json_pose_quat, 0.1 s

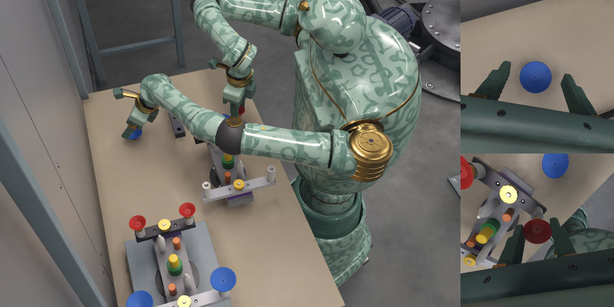R 321 -59 168, 0 0 -100, -54 -84 0, 38. L 635 -139 69, 46 -19 -87, -39 -92 0, 76. Base. Camera 503 857 1223, -10 -59 -80, -99 16 1
{"right": {"position": [0.321, -0.059, 0.168], "rotation": [0.001, -0.960, 0.281, -0.002], "gripper": 0.038}, "left": {"position": [0.635, -0.139, 0.069], "rotation": [0.049, 0.947, -0.192, 0.254], "gripper": 0.076}, "base": [0.000, 0.000, 0.000]}

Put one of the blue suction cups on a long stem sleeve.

{"right": {"position": [0.320, -0.059, 0.160], "gripper": 0.023}, "left": {"position": [0.634, -0.142, 0.044]}}
